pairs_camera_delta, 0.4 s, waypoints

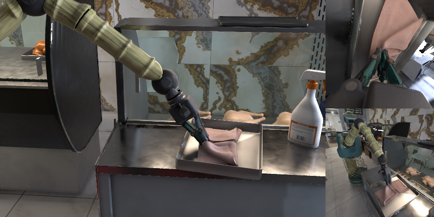R 136 98 1245, 56 81 19, 81 -48 -35, 3. Camera 1493, 0 -92 -39

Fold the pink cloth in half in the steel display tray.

position x=+1 y=+4 z=+1 rotation rx=+0.6 ry=-1.0 rz=+2.5 grip=+15
